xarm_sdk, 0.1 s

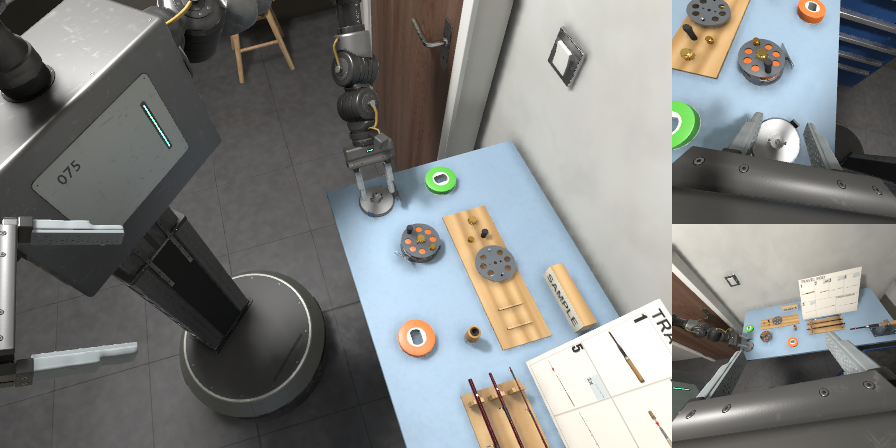R 365 -159 630, 54 61 -58, 75 -66 -1, 110. L 358 363 74, 46 -45 -76, -71 -71 0, 58. Base. Camera 643 -173 999, -31 39 -87, 87 49 -9
right.set_servo_cartesian([364.8, -158.8, 629.9, -179.4, -54.4, 48.0])
right.set_gripper_position(850)
left.set_servo_cartesian([357.9, 362.8, 73.6, -179.7, -40.2, -45.3])
left.set_gripper_position(447)
base.move(0.0, 0.0, 0.0)

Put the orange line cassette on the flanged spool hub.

right.set_servo_cartesian([366.2, -159.4, 629.5, -179.3, -54.3, 47.9])
left.set_servo_cartesian([387.5, 328.6, 89.5, -179.7, -40.2, -46.8])
